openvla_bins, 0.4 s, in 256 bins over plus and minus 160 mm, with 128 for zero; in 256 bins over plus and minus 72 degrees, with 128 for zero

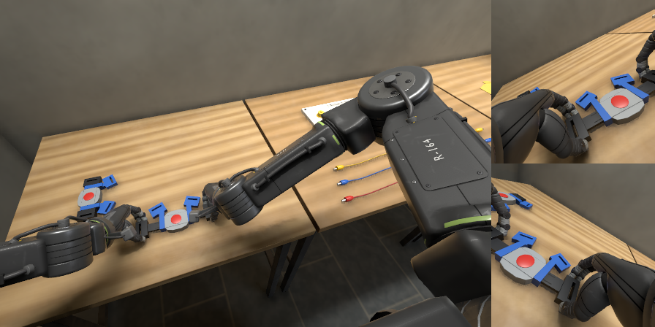R -90 119 607, -22 69 69, -30 -72 63, 36, tips 11 15 104, 20 63 105, 5 64 105, -8 36 47, -18 35 43. L -251 156 573, 29 56 78, 31 72 -63, 36, tips 12 -14 104, 20 -63 105, 6 -63 105, -8 -36 47, -18 -35 43. Base. Camera 1346, 0 -67 -74

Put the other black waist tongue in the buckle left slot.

126 129 128 128 128 128 66 128 128 128 128 128 128 128 128 128 128 128 128 128 128 128 129 128 128 128 128 128 66 128 128 128 128 128 128 128 128 128 128 128 128 128 128 128 128 128 128
